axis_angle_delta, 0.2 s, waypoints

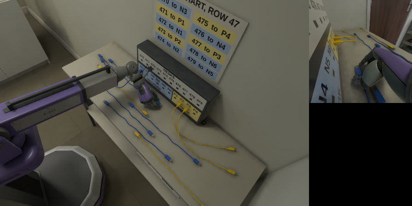R 740 -79 22, 57 -30 -77, -46 -89 0, 17, tips 15 22 122, 15 72 123, 6 36 87, -9 31 79, -19 32 71. Base. Camera 379 -552 873, 33 46 -82, 85 -52 5

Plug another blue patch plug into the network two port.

position: 0.3 -0.2 -0.8; rotation: -0.15 0.50 -0.86 0.2; gripper: 1.7; thumb: 0.0 -0.1 0.0; index: 0.0 0.0 0.0; middle: 0.0 0.0 0.0; ring: -0.1 0.0 -0.1; little: 0.1 0.1 0.0
base: 0.0 0.0 0.0
